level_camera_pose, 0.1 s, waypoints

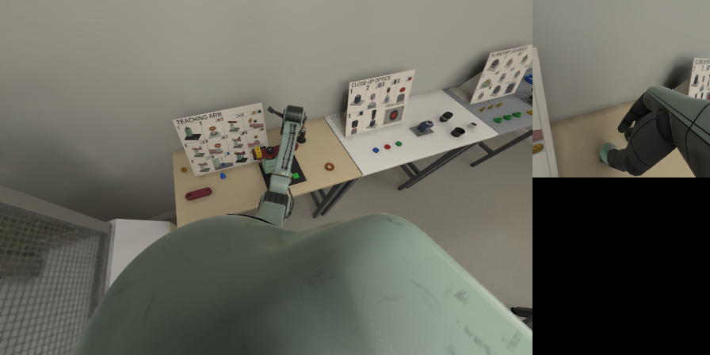R 100 675 676, -23 96 15, 54 0 84, 19, tips 19 29 149, 20 82 150, 8 52 90, -13 48 79. Base. Head -34 60. Camera 830, 0 87 50, 100 0 0
R525669419477596515554500584019t500500500i500500500m500500500r500500500 B500500500 E500500

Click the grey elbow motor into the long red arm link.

R526674422489599507550499587014t500504499i500494499m500501500r500501500 B500500499 E501500
